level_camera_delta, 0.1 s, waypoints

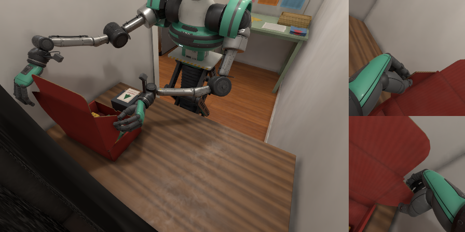R -536 466 548, -5 99 -10, -47 -11 -88, 40, tips 15 19 124, 21 74 126, 4 74 125, -13 75 122, -28 77 109. L -198 478 440, -84 10 -54, -54 1 84, 0, tips 15 -40 124, 19 -52 125, 4 -52 124, -13 -52 121, -27 -50 109. Base. Camera 694, 3 70 71, 100 -4 0

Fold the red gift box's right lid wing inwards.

R500500500500500500491t500505500i500494500m500495500r500494500l500494500 L500502500501500499500t497471486i500515493m501507497r502507497l500498500 B500500500
